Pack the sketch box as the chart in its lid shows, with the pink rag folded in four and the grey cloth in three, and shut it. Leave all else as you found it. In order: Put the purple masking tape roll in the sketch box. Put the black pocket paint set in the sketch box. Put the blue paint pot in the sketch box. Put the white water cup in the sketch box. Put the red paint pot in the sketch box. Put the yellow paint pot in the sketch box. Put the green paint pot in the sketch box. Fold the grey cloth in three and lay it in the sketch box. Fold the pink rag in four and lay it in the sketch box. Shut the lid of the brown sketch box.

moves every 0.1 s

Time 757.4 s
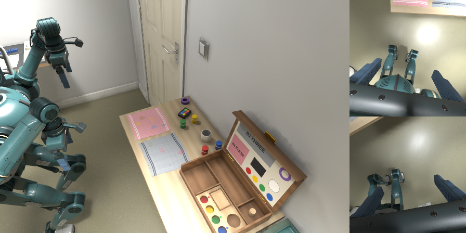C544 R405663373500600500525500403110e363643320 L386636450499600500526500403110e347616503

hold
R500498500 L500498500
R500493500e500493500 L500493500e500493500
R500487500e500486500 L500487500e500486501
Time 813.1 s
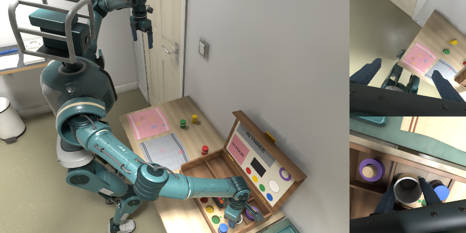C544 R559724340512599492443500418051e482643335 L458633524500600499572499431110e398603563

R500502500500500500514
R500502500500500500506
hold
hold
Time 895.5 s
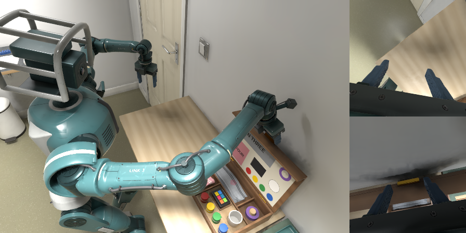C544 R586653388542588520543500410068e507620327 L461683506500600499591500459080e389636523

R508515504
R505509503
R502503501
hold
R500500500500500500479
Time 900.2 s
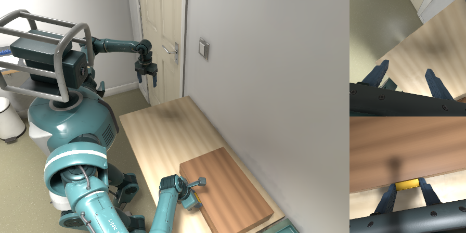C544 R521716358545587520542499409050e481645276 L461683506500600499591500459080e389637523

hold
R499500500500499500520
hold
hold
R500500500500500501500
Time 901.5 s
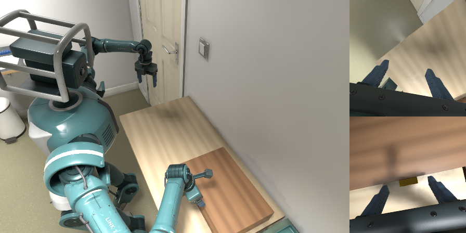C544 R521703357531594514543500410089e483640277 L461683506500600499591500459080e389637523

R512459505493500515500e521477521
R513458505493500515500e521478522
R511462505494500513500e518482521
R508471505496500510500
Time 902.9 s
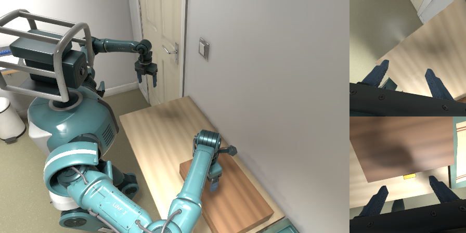C544 R527681360506600503543500410090e493629289 L461683506500600499591500459080e389636523

done
